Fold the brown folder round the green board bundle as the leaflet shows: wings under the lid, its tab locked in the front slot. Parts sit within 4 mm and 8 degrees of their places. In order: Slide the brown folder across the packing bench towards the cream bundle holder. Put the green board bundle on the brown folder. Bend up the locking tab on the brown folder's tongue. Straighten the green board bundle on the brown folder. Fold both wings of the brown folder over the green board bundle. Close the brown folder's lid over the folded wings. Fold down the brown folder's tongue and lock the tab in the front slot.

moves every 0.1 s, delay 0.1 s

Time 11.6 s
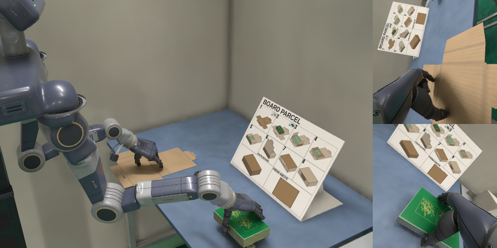C527 R538719520505600505584493553096t516491624i521608622m504605625r487605621l472603603e440688505 L457729621508590542402500519054t515500624i515407626m506456574r490460566l479461560e358691577

L499502500t505498501
Rm501487501r501492502l500498501 L499503504
L500503509500499500500i501500500
Rl500501500 Lt501497500
Lt498493500i499505500m500500499r500500499l500500499
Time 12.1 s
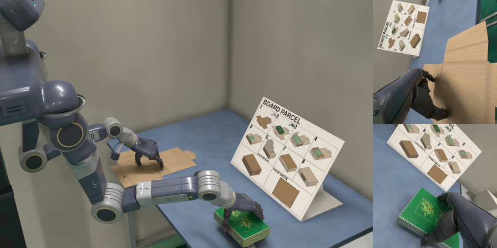C527 R538719520506600505584493553096t516491624i521607623m504604626r487604622l472602604e440688505 L458729623507590542402500518055t517501625i516407626m506456574r490460566l479461560e359691577

Rt497529503r501493501l499499500 L498504502499500500500t498489501i499509501m500500497r500500497l501500497
Rl499501499 Lt499490501
Rl500503498 Lt501495500i501504500m500500497r500500497l501500497
L498502500t501500500i501500500m500500497r500500497
R499495500 L498496500t501501500i501499500m500500497r500499498l500499498
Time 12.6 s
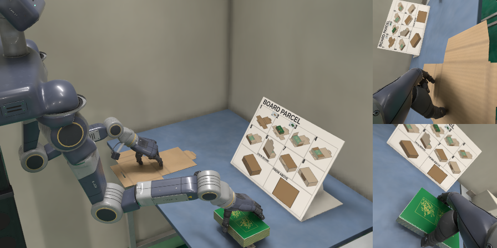C527 R538719520506600505584493553096t516491624i521607623m504604626r488605622l472605602e440688505 L458729623508591542402500518047t514495625i515411626m506456570r490460562l479461556e360692577

R499490500t496528503l500501499 L496489503499499500500t501496500i501504500m500500499l500499500
R500484500 L485480514493497497500t501488500i501513500
R500479500e506496507 L472475525488496495500t501482499i501518499m500500498r500499498l500500499
R498481500 L464478530486496494500t500505498i499496495m500500506r500500505l500501504
R498483501 L462484531485495493500t500506493i499497484
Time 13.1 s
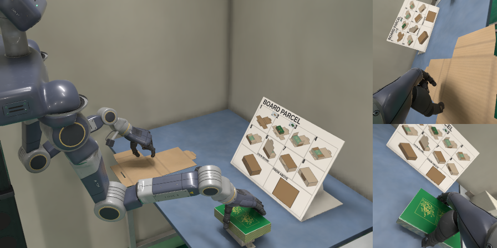C527 R538714520505600505584493553096t514492624i521607623m504605626r488605621l472605601e442688506 L448720632511596528401508512029t516484624i516424624m506456569r490459561l479460556e361692575

R499489500 L461492531486495493500t500502485i500498484
R500493500 L460499529487496493500t501492491i500501499m500500501r500500501
Rt499527503r500491502 L458506524487496493500t500489496i501507500m500500497r500500498l500500498
L458510519489496494500t501497494i501502495m500501500r500501500l501500500
L466511513492497495500t500501494i500499493m500500501r500500501l500500501
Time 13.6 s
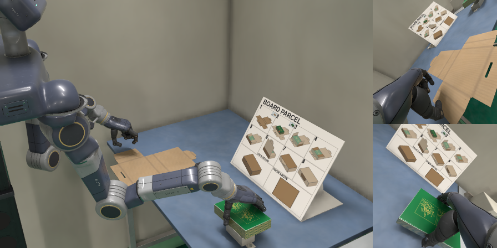C527 R538712520505600505584493553096t514492624i521607623m504604626r487605621l472605601e442687507 L427721647522598504402522500024t516480611i516426611m506457573r490460565l479461558e370692576

L477509507495499497500t500503495i500498496
L489505502i500500499
hold
L499500500
hold
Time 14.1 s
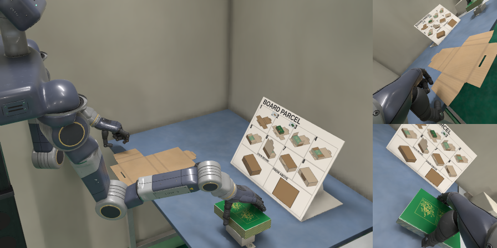C527 R538712520505600505584493553096t514492624i521606623m504604626r487605622l472605601e442687507 L422723649524597500403524498028t516483606i516424607m506456574r490460566l478461560e373692578

R496496502
R489496510
R481496519t500526503
R473496527501501499500
R468496532
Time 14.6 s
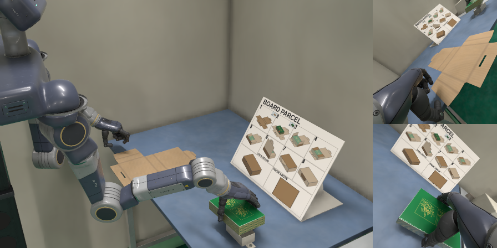C527 R531712528506600505585492553096t515491624i521606623m504604626r487604622l472605601e435689504 L422723649524597500403524498028t516483606i516424607m506456574r490460566l478461560e373692578

R465497534501501500500
R466497533501501500500
R466497533501501500500
R466497533
R465497533501501500500
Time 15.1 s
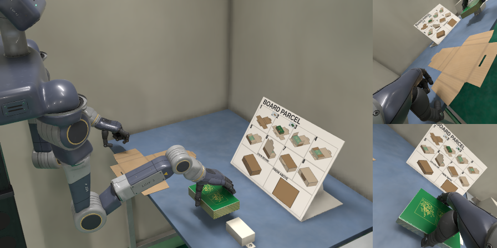C527 R513712547506600506586492551096t515491624i521606623m504604626r487604622l472605601e424692497 L422723649524597500403524498028t516483606i516424607m506456574r490460566l478461560e373692578

R466498532
R466498532501501500500
R465498532
R465498532501501500500t498526503i499486503
R465498532
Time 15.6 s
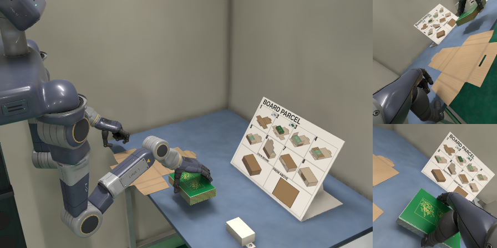C527 R495713567506600508587491549096t515491624i521606623m504604626r487604622l472605601e422692493 L422723649524597500403524498028t516483606i516424607m506456574r490460566l478461560e373692578

R465498532
R465498532
R465499532500501500500
R465499532t497526503i500487503
R465499531501500500500
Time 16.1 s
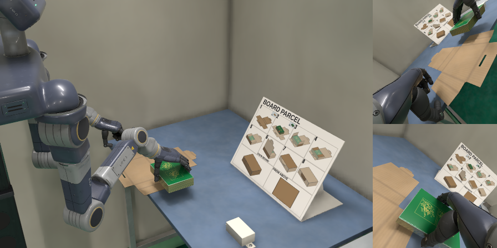C527 R477714586506600508587491548096t515491624i520606623m504604626r487604622l472605601e423692499 L422723649524597500403524498028t516483606i516424607m506456574r490460566l478461560e373692578

R465499530e496497520
R465499531 L499499498
R465500531
R465501530
R465503529
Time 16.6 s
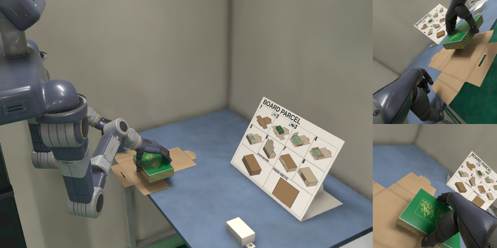C527 R458717604506599508587491548096t514491624i521605623m504604626r487604622l472605601e422689511 L421723649524597500403524498028t516483606i516424607m506456574r490460566l478461560e373692578

R466508528
R469512525
R479514517
R489512509
R497506502
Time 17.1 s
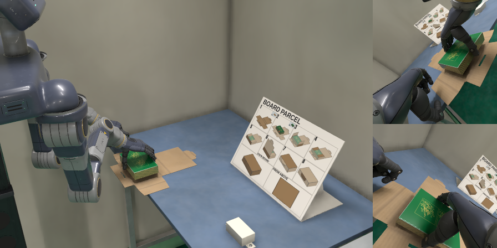C527 R445725617506599508587491548096t514491624i521605623m504604626r487604622l472605601e419685520 L421723649524597500403524498028t516483606i516424607m506456574r490460566l478461560e372692578

hold
Rt498525503r501491502
hold
hold
hold
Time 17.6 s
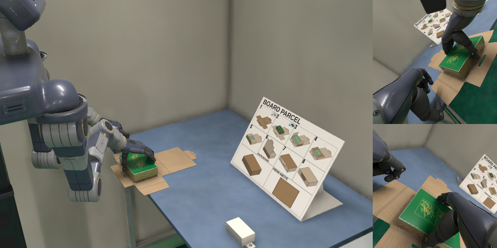C527 R445726617506599508587491548096t514491623i521605623m504603626r487604622l472605601e419685520 L421723649524597500403524498028t516483606i516424607m506456574r490460566l478461560e373692578

R500495498
hold
hold
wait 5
Le496500501
hold
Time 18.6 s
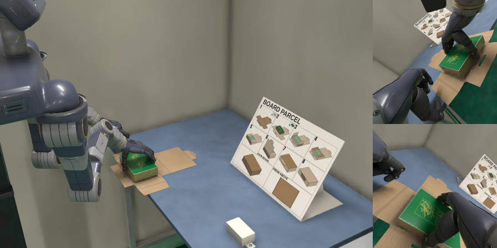C527 R445725617506599508587491548096t514491623i521605623m504603626r487604622l472605601e419685520 L422723649524597500403524498028t516483606i516424607m506456574r490460566l478461560e372692578

hold
hold
R501498499500500499500t499524503i499488503 L507498509500497502500e501500510
R502500499 L515497519500495506500
R501500499500500499500 L522497528499493509500
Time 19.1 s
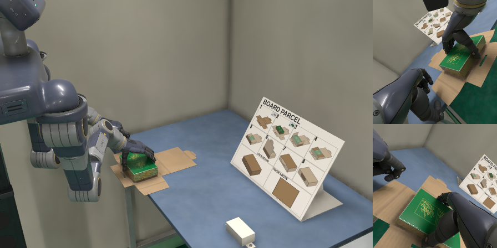C527 R446726617507599508587490548096t514491623i520605623m504603626r487604622l472605601e419685520 L424723652521598501402521495028t516483606i516424607m506456574r490460566l478461560e373692582

R500500499 L531496530499493510500
R499500499 L537497526499493510500
L542498518499493509500
R499497498 L545498509500493507500
L546498502500494506500
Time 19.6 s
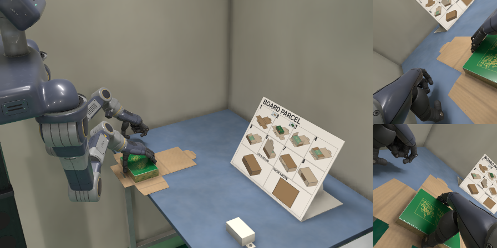C527 R446727617507599508587490548096t514491623i520605623m504603626r487603622l472605601e419685520 L443723665503600500402503482028t516483606i516424607m506456574r490460566l478461560e384689597

L546499497499495506500
L547499494499494507500
L547500491498493508500
L547502489497493508500e527484516
L545505486497493508500e522483520
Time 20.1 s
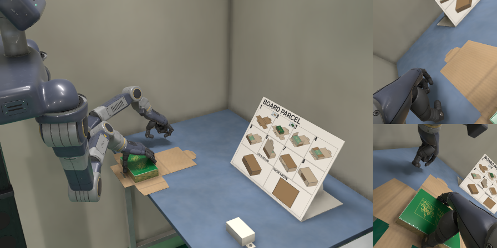C527 R446727617507599508587490548096t515491623i520605623m504603626r487603622l472605601e419685520 L469723662489599496405488471028t516483606i516424607m506456574r490460566l478461560e398682605

L539508484498494507500e518483520
L524513487499496504500e511489511
L510515491e503496504
L502510495e499499502
hold
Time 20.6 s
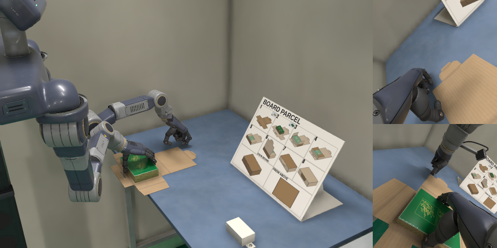C527 R446727617507599508587490548096t515491623i520605623m504603626r487603622l472605601e419685520 L483730656480598492409478465028t516483606i516424607m506456574r490460566l478461560e403677610

hold
hold
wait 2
L500498498
L500497497
hold
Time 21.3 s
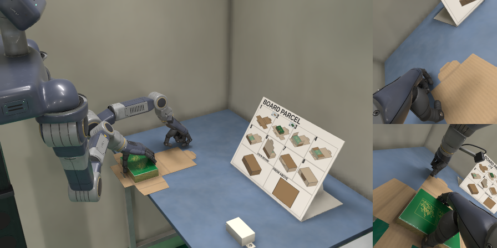C527 R446727617507599508587490548096t515491623i520605623m504603626r487603622l472605601e419685520 L483730655481598492409479464028t516483606i516424607m506456574r490460566l478461560e403677610

hold
hold
L499504498
L499509498501501500500
L499508498
L499504498
